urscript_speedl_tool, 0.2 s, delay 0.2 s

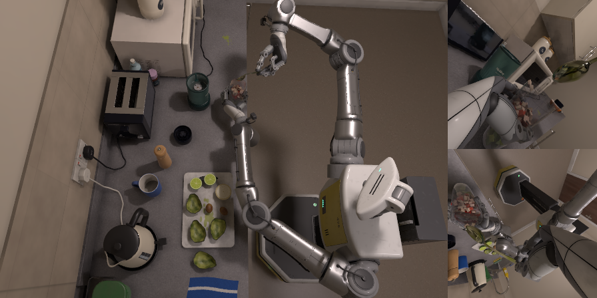R 170 977 679, -67 14 -73, 63 63 -46, 0, tips 17 42 133, 25 55 136, 7 55 135, -11 47 60. L 106 1204 728, 31 18 94, 95 0 -31, 54, tips 13 -16 134, 25 -86 135, 7 -87 135, -11 -88 132. Camera 2219, 3 94 35, 100 -4 0

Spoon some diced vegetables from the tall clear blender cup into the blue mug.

speedl(in_tool([0.000, 0.000, 0.000, 0.00, 0.00, 0.00]), a=5) # right
rq_move(254) # right
set_thumb([0.000, 0.000, 0.000]) # right
set_index([0.000, 0.000, 0.000]) # right
set_middle([0.000, 0.000, 0.000]) # right
set_ring([0.000, 0.000, 0.000]) # right
speedl(in_tool([-0.002, 0.000, -0.001, 0.00, 0.00, 0.00]), a=5) # left
rq_move(158) # left
set_thumb([0.000, -0.002, -0.005]) # left
set_index([0.000, 0.000, 0.000]) # left
set_middle([0.000, 0.000, 0.000]) # left
set_ring([0.000, 0.000, 0.000]) # left
